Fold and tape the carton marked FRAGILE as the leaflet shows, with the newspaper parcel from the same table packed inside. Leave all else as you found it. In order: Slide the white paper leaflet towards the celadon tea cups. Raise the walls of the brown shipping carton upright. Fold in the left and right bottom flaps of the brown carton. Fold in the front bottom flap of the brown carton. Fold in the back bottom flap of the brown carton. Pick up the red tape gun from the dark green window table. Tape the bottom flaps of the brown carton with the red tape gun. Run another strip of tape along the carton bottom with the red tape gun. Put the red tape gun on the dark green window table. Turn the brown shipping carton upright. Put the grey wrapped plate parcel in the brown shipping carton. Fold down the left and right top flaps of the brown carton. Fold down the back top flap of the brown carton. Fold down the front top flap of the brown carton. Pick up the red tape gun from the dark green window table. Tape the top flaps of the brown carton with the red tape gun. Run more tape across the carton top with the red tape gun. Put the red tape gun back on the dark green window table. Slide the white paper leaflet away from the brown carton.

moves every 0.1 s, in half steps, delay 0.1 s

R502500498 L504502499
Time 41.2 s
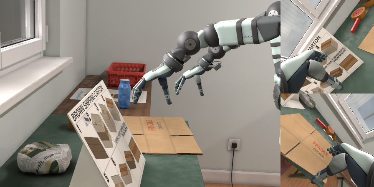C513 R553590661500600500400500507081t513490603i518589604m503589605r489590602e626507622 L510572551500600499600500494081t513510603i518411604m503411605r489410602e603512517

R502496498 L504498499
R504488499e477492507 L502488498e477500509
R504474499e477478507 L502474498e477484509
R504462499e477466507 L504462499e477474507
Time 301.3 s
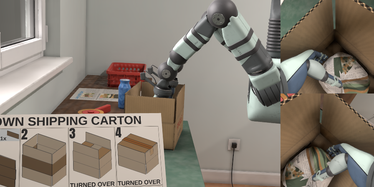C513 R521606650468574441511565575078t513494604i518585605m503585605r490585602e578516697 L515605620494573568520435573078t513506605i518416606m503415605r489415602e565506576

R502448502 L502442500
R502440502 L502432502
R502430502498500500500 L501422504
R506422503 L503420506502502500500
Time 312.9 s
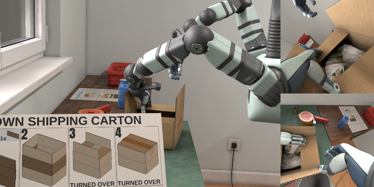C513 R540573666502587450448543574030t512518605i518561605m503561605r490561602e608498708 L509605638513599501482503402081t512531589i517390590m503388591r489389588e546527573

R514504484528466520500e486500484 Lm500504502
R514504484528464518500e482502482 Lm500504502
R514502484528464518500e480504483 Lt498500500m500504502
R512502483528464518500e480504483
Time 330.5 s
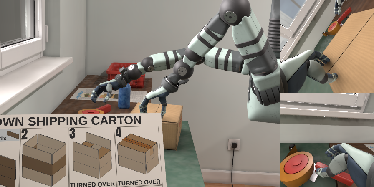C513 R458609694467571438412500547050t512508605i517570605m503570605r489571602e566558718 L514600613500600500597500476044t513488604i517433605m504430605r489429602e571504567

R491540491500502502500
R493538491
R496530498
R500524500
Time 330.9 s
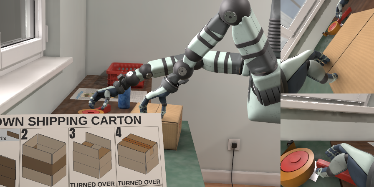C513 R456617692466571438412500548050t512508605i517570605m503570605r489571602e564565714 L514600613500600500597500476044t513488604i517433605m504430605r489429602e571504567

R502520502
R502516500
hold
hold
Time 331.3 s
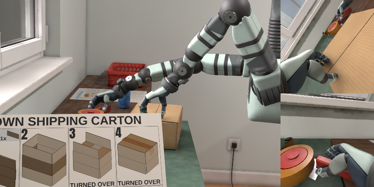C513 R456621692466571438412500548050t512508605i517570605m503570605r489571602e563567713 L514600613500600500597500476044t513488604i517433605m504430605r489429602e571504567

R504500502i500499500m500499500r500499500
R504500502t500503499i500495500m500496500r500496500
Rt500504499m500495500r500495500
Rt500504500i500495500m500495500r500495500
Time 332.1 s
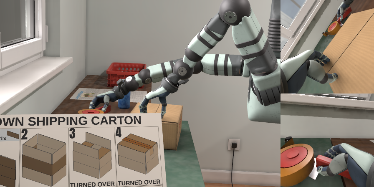C513 R456621692466571438412500548034t513515604i517562605m503562605r489563602e563567713 L514600613500600500597500476044t513488604i517433605m504430605r489429602e571504567

Rt500504500i500496500m500495500r500495500
Rt500504500i500496500m500495500r500495500
Rt500504500i500496500m500495500r500495500
Rt500504500i500496500m500495500r500495500
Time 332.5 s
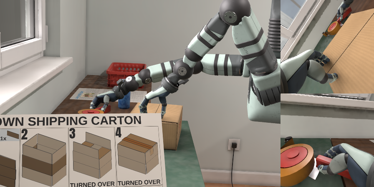C513 R456621692466571438412500548025t513519604i517557605m503556605r489556602e563567713 L514600613500600500597500476044t513488604i517433605m504430605r489429602e571504567

Rt500504500i500496500m500495500r500495500
Rt500504500i500496500m500501500r500497500
Rt499500500i500495500m500501500r500501500
Rt500504499i500499499m500498499r500499500
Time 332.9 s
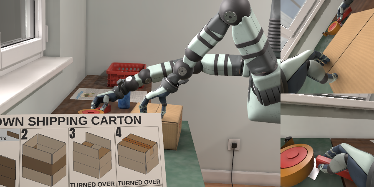C513 R456621692466571438412499548020t513521605i517553606m503554606r489554602e563567713 L514600613500600500597500476044t513488604i517433605m504430605r489429602e571504567

Rt502522493i500490496m500492497r501496499
Rt504537483i499481491m500488495r501494498
Rt506542476i499476489m501486494r501493497
hold
Ri501476489m501486494
R502492502498500502500
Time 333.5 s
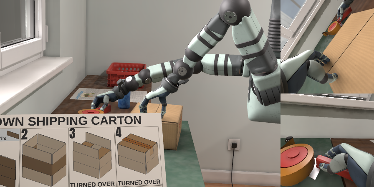C513 R456621692466571438412499548015t513524604i517552605m504552605r490553602e563567713 L514600613500600500597500476044t513488604i517433605m504430605r489429602e571504567

R500480500496500501500
R500470502494500503500
R502468502492500503500
R510456503489502505500
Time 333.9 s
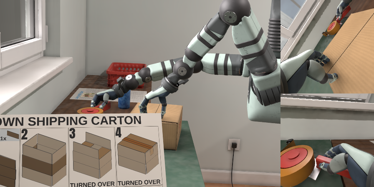C513 R455617692465568436412499548015t513524604i517552605m503552605r490552602e564565715 L514600613500600500597500476044t513488604i517433605m504430605r489429602e571504567

R518440502487502506500i499476488r500495499
R520430503485500508500e518470537
R518426502485498508500e520476533
R514448504489500507500
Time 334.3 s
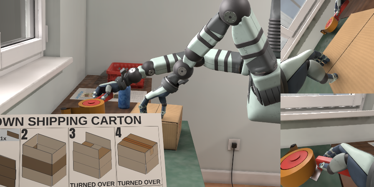C513 R458604692461561431412500548015t513524604i517552605m503552605r489552602e569558724 L514600613500600500597500476044t513488604i517433605m504430605r489429602e571504567

R508476503494500503500
hold
hold
hold
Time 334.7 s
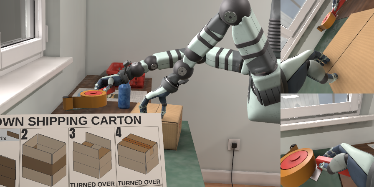C513 R459600692460558429412499548015t513524604i517552605m503552605r489552602e570557726 L514600613500600500597500476044t513488604i517433605m504430605r489429602e571504567

R502500500496500501500
R508492499496500498500
R527472493496502483500
R546454488495504473500
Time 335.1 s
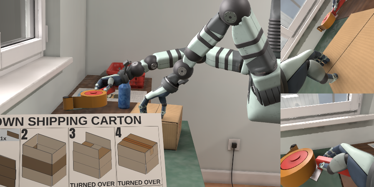C513 R461598691463559428413505549015t513524604i517552605m503552605r489552602e571554726 L514600613500600500597500476045t513489604i517433605m504430605r489429602e571504567

R555448483496504469500
R553452481498502467500
R551450478496502467500
R556448475496502465500
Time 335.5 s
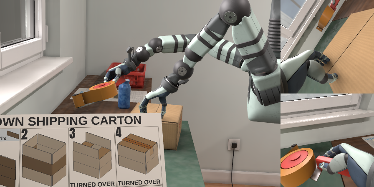C513 R473587686476566428418526551015t514524604i517552605m503552605r489551602e574540725 L514600613500600500597500476045t513488604i517432605m504430605r489429602e571504567

R564440472497504459500
R571436469496504453500
R576436469494504451500
R580444470496504449500
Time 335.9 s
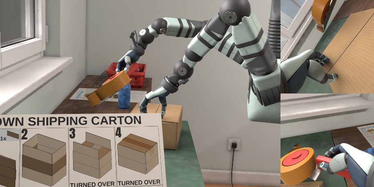C513 R488574680496569428433552553015t515524604i517552605m503551604r489550601e576527716 L514600613500600500597500476045t513488604i517432605m504430605r489429602e571504567

R575452467496504449500t502541476i499475487m501488495
R571460465494504449500
R573462465494504451500
R579464468496506451500
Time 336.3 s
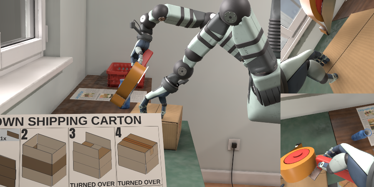C513 R505565672519564426459574554015t516524604i518552605m504550604r490549601e575519696 L514600613500600500597500476045t513488604i517432605m504430605r489429602e571504567

R580472472496506451500
R578478474494504451500
R576478473494504451500t500541476m500489495r500498500e513484463
R570480475496502455500e515484480
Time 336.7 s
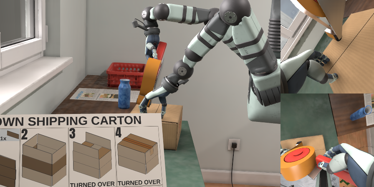C513 R522558665537553424491584553015t516524604i518552605m504550604r490549601e578514686 L514600613500600500597500476045t513488604i517432605m504430605r489429602e571504567

R542488487497500473500e507492491
R514496500497500492500
hold
Rt499541476r501497499
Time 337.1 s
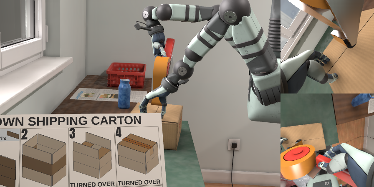C513 R527557663543548423501585553015t516524604i518552605m503550604r489549602e580513685 L514600613500600500597500476045t513489604i517432605m504430605r489429602e570504567

hold
Re500500512
Re507494527
Re508494531
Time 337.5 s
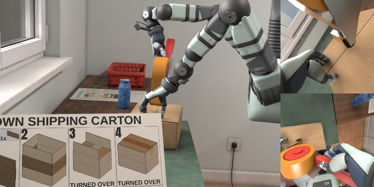C513 R527557663543547423501585553015t516524604i518552605m503550604r490548602e581512689 L514600613500600500597500476045t513489604i517432605m504430605r489429602e570504567

R504500502t498541476e506496529
Re505500527
R502500502e501502524
Re499504522
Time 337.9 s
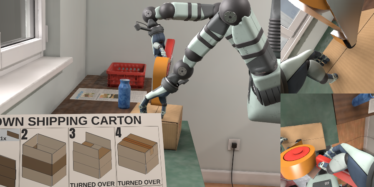C513 R527557663543548423501585553015t516524604i518552605m503550604r490548602e583510696 L514600613500600500597500476045t513489604i517432605m504430605r489429602e571504567

Re497506520
Rt497541476e496508518
Re492510517
R499504504500500498500e485516506
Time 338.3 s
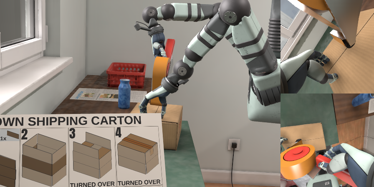C513 R527557663543548423501585553015t515524604i518552605m503551604r490549602e584511700 L514600613500600500597500476045t513489604i517432605m504430605r489429602e571504567

R493514505507500493500e472524486
R487524506512500487500e461532471
R483526506514500486500e456538462
R487522504518502488500e461534459
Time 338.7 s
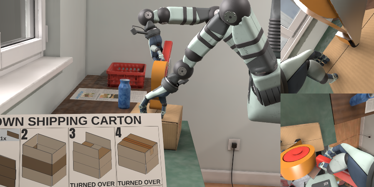C513 R524561664547551428508579561015t514524604i518552605m503551604r490549602e578516696 L514600613500600500597500476045t513489604i517432605m504430605r489429602e571504567

R496516503525500491500e476524451
R503508504531500494500e485514448
R507502507531500496500t501540477m501486494r501492497e490512452
R507500509523500497500e492512467
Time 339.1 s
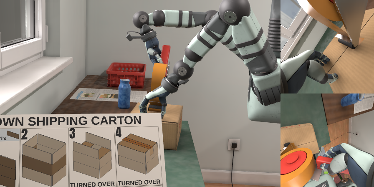C513 R523564666550562440512564576015t507524603i518551605m504553606r490556604e575518687 L514600613500600500597501476045t513489604i517432605m504430605r489429602e570504567

R505500507512500500500t506539478i498477488r501488495e490510481
hold
Rt509539479r500487495
hold
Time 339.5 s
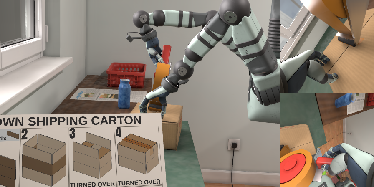C513 R524564666550565443512560579015t505524603i519550605m505553606r490557603e575518685 L514600613500600500597500476046t513489604i517432605m504430605r489429602e571504567

R505502505t511539478i498479489r500488496
R509502511
R512500516
R514500518500500500500t511540478
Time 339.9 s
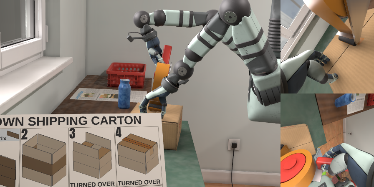C513 R525564668550565443512560579015t506524603i518550605m505553606r490557603e576517687 L514600613500600500597500476046t513489604i517432605m504430605r489429602e571504567

R511500522
R508500529t512540478
R506500533
R508500535
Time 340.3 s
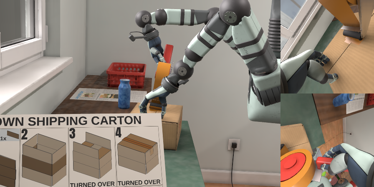C513 R526563674550565442512561578015t508524604i518550605m505553606r490556603e578515689 L514600613500600500597500476046t513489604i517432605m504430605r489429602e571504567

R508500535t512540477
R508502535
R508504529
R506502515t512540477m499485493
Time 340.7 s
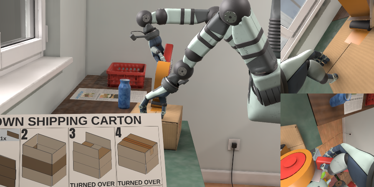C513 R527564680550565442512561578015t509524604i518551605m505553606r490556603e579514692 L514600613500600500597500476046t513489604i517432605m504430605r489429602e571504567

hold
hold
hold
R504504517t512540477i499476488r500489496
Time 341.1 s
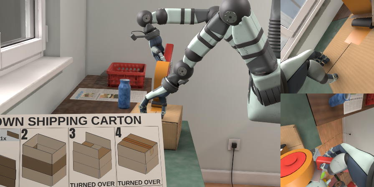C513 R527563681550565442512561578015t510524604i518551605m503553606r490555603e579514692 L514600613500600500597500476046t513489604i517432605m504430605r489429602e570504567

R506504531
R508502535
R508502533
R508502531
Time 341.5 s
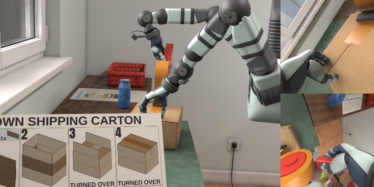C513 R528564687550564442512561578016t510524604i517552605m503553606r489555603e580513694 L514600613500600500597500476046t513489604i517432605m504430605r489429602e570504567

R508502531
R508502533
R508502531t513540477
R506500519
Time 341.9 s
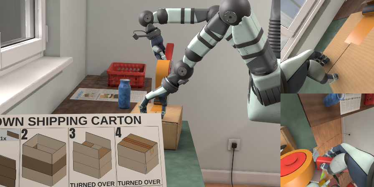C513 R529564694550564442512562578016t511524604i517552605m503553606r489555603e581513697 L514600613500600500597500476046t513489604i517432605m504430605r489429602e570504567

hold
hold
hold
R506520517483498504500
R508536533465496510500
